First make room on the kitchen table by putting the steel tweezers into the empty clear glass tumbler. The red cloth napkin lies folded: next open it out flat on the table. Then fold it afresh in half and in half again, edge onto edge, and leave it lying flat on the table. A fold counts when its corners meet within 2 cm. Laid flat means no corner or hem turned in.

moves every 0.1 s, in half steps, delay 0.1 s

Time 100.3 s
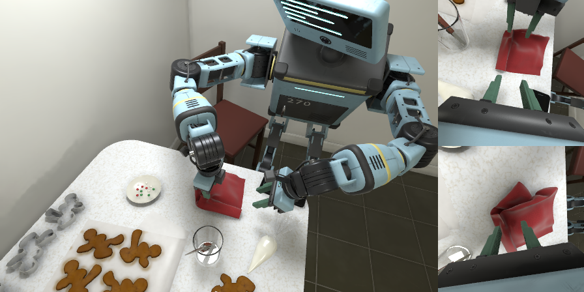C545 R500663370503599511543489590042e474602438 L538656358447580526532490594040e644607367

R541502538488530505500 L591454520489506519500e628474486
R544504535490532505500 L591456523490506521500
R545510533493532505500 L590458524492506522500
R548514533496532502500 L590458527493506523500
R551518533497534500500 L587460530495506522500
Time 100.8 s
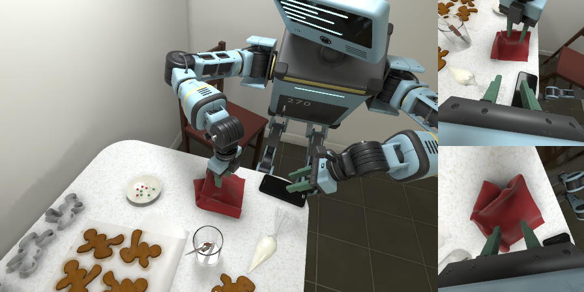C545 R511665379499600501567500574042e471601443 L562644365433571521536506593040e678604367

R549520532500534500500 L583464532495506522500
R542518525501528498500 L572470527496504517500
R533514517501520498500 L554478520498504514500
R519508511500512500500 L532488512498504509500
R508504507500506500500 L513494503
